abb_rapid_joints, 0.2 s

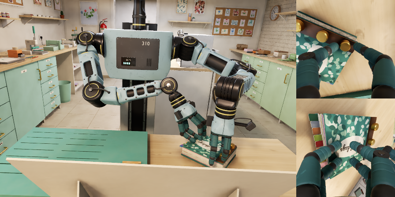R joints 44 -10 -75 88 20 -71 33, 390 248 59, 39 51 -76, 46 61 64, 14, tips 19 -15 131, 19 15 131, -19 15 131, -19 -15 131. L joints 57 54 -59 95 -108 94 19, 493 287 60, 0 0 -100, 96 -29 0, 26, tips 19 21 131, 19 -21 131, -19 -56 131, -19 56 131. Torso joints 684. Base. Camera 1062 39 441, -94 2 -33, 0 100 4
T_ROB_R: MoveAbsJ [43.6,-10.1,-75.4,88.0,20.3,-71.4,32.6], vmax, fine, tool0;
T_ROB_R: g_MoveTo 13.6;
T_ROB_R: Set_thumb [18.6,-14.7,131.4];
T_ROB_R: Set_index [18.6,15.2,130.6];
T_ROB_R: Set_middle [-18.6,15.3,130.9];
T_ROB_R: Set_ring [-18.6,-14.9,131.2];
T_ROB_L: MoveAbsJ [57.0,53.8,-59.3,95.4,-108.3,94.4,18.7], vmax, fine, tool0;
T_ROB_L: g_MoveTo 25.7;
T_ROB_L: Set_thumb [19.0,21.3,130.6];
T_ROB_L: Set_index [18.6,-20.6,131.0];
T_ROB_L: Set_middle [-18.6,-56.0,130.7];
T_ROB_L: Set_ring [-18.6,56.1,131.0];
Set_torso [684.2];
Set_base [0.0,0.0,0.0];

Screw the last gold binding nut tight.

T_ROB_R: MoveAbsJ [43.1,-10.3,-76.0,86.4,19.8,-70.4,32.7], vmax, fine, tool0;
T_ROB_R: g_MoveTo 27.2;
T_ROB_R: Set_thumb [18.6,-28.0,135.0];
T_ROB_R: Set_index [18.6,14.7,130.6];
T_ROB_R: Set_middle [-18.6,14.4,130.8];
T_ROB_R: Set_ring [-18.6,-35.6,134.4];
T_ROB_L: MoveAbsJ [56.3,51.3,-57.1,92.1,-110.1,95.6,48.9], vmax, fine, tool0;
T_ROB_L: Set_thumb [19.0,21.2,130.6];
T_ROB_L: Set_index [18.6,-20.7,130.9];
T_ROB_L: Set_middle [-18.6,-56.5,130.6];
T_ROB_L: Set_ring [-18.6,56.3,130.9];
Set_torso [683.4];
Set_base [0.1,0.1,0.0];
